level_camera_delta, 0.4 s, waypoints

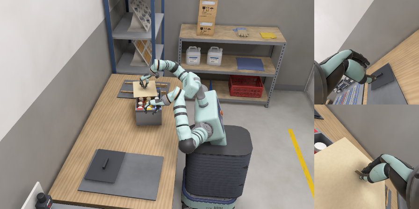R -107 1093 1687, -3 100 -4, -100 -3 4, 0, tips 13 32 105, 18 42 105, 4 44 105. L -53 985 1247, -39 92 -3, 92 39 6, 33, tips 13 -16 105, 18 -62 105, 3 -62 105. Base. Camera 1307, -1 60 80, 100 1 0

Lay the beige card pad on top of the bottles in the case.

R539501420497496497501t503516494i499491497m500496498 L500500499500500500501t500500500i500500500m500500500 B500500500
